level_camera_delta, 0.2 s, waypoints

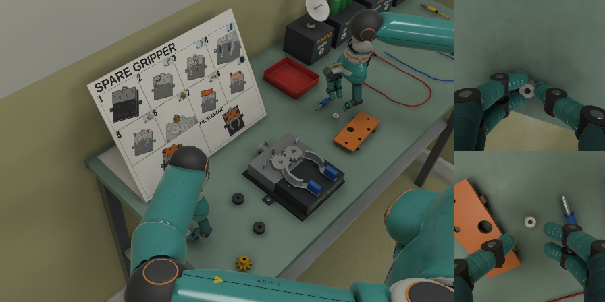R 326 842 923, -2 100 3, -45 -4 89, 27, tips 0 -23 146, 12 22 147, -12 21 147. L -58 897 549, -4 100 2, 89 4 -46, 5, tips 0 12 145, 12 -10 147, -12 -10 147. Base. Camera 915, 2 75 66, 100 -3 0

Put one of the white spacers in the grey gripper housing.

R500500500500500500499t500500500i500500500m500500500 L501476501500500500495t500495498i500504499m500505498 B500500500
